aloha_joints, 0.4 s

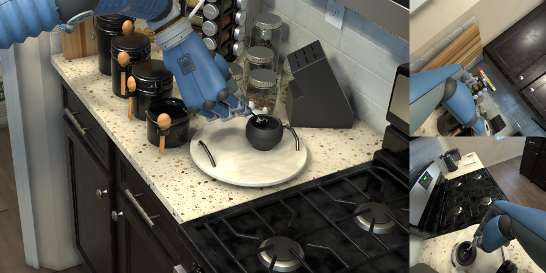R joints 107 3 48 65 87 76 12, 913 -162 1086, 70 2 -71, -34 -87 -36, 0, tips 27 63 198, 30 85 200, 11 72 101, -19 69 90. L joints 118 46 14 127 -37 83 52, 702 307 1175, 74 -68 -2, -68 -73 -9, 154, tips 26 17 196, 37 -167 199, 7 -168 200, -22 -169 194. Torso joints 381. Camera 128 -1282 1891, 44 71 -55, 87 -50 5
[2.053, 0.800, 0.239, 2.209, -0.648, 1.441, 0.905, 1.00, 0.026, 0.017, 0.196, 0.037, -0.167, 0.199, 0.007, -0.168, 0.200, -0.022, -0.169, 0.194, 1.873, 0.058, 0.845, 1.130, 1.518, 1.332, 0.206, 0.00, 0.027, 0.063, 0.198, 0.030, 0.085, 0.200, 0.011, 0.072, 0.101, -0.019, 0.069, 0.090, 0.381]

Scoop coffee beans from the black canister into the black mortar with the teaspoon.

[2.053, 0.800, 0.239, 2.209, -0.649, 1.440, 0.905, 1.00, 0.026, 0.017, 0.196, 0.037, -0.167, 0.199, 0.007, -0.168, 0.200, -0.022, -0.169, 0.194, 1.875, 0.046, 0.834, 1.129, 1.506, 1.339, 0.195, 0.00, 0.031, 0.082, 0.192, 0.033, 0.066, 0.193, 0.011, 0.072, 0.101, -0.019, 0.069, 0.090, 0.381]
